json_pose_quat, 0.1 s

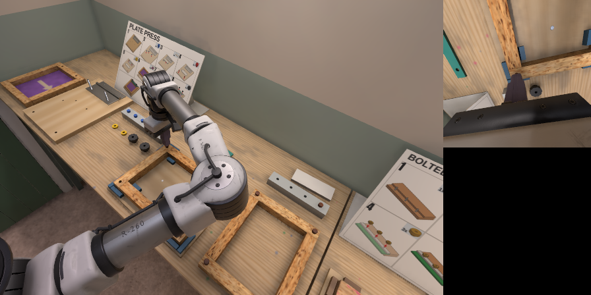R 699 202 71, 0 0 -100, -100 -4 0, 0. Base. Camera 390 -248 644, 55 39 -74, 65 -76 8
{"arm": {"position": [0.699, 0.202, 0.071], "rotation": [0.001, 0.722, -0.692, -0.001], "gripper": 0.000}, "base": [0.000, 0.000, 0.000]}

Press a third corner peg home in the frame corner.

{"arm": {"position": [0.699, 0.202, 0.063]}}
